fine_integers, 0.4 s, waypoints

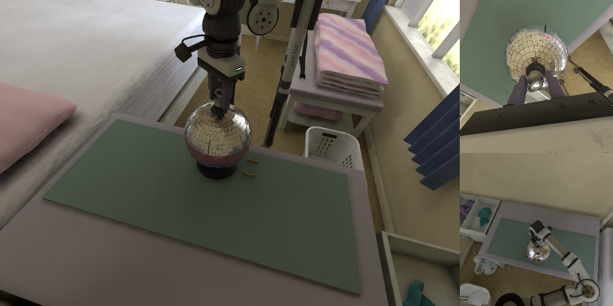R 629 -24 275, 0 0 -100, -55 -84 0, 38. Base. Camera 1069 98 604, -63 -12 -76, -26 96 7
62908,-2416,27506,-30087,8976,31,3826,0,0,0

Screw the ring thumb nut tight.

62895,-2365,27507,-30560,7181,35,3826,4,-4,4
